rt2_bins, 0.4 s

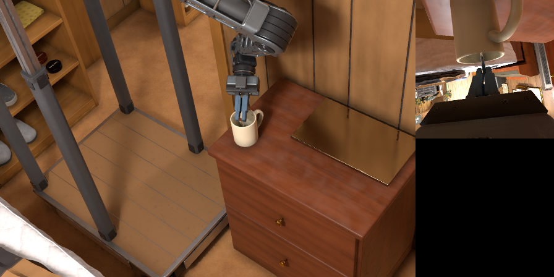R 512 98 126, 44 -75 -50, 86 51 0, 8. Camera 1440 -849 1527, -51 44 -74, 76 64 -14

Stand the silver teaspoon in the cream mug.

0 128 127 125 127 128 128 168
